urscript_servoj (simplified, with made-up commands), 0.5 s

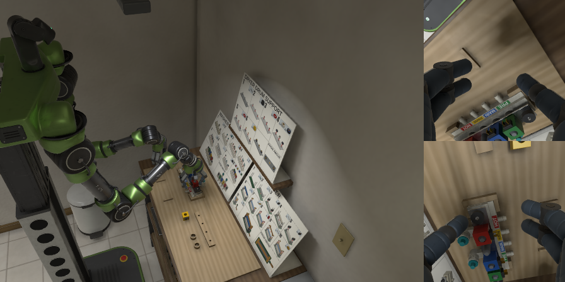R joints -23 10 102 -19 -79 -152, 546 -63 156, -3 0 -100, -99 13 3, 57, tips 0 -37 145, 12 37 146, -12 37 147. L joints -15 -6 115 -34 -87 -124, 452 184 125, 0 0 -100, 70 71 0, 48, tips 0 33 146, 12 -32 147, -12 -32 147. Torso joints 759. Base. Camera 172 -1090 1353, 31 70 -65, 92 -38 4
right: servoj([-0.3937, 0.1750, 1.7806, -0.3263, -1.3708, -2.6485])
right: rq_move(140)
right: set_thumb([0.000, -0.037, 0.145])
right: set_index([0.012, 0.037, 0.146])
right: set_middle([-0.012, 0.037, 0.147])
left: servoj([-0.2671, -0.1090, 2.0085, -0.5953, -1.5234, -2.1662])
left: rq_move(158)
left: set_thumb([0.000, 0.033, 0.146])
left: set_index([0.012, -0.032, 0.147])
left: set_middle([-0.012, -0.032, 0.147])
set_torso([0.759])
set_base([0.000, 0.000, 0.0000])

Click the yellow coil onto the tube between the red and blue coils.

right: servoj([-0.1638, -0.0304, 2.0453, -0.3399, -1.4183, -2.6579])
left: servoj([-0.5812, 0.1078, 1.7646, -0.7180, -1.8537, -1.6992])
left: rq_move(157)
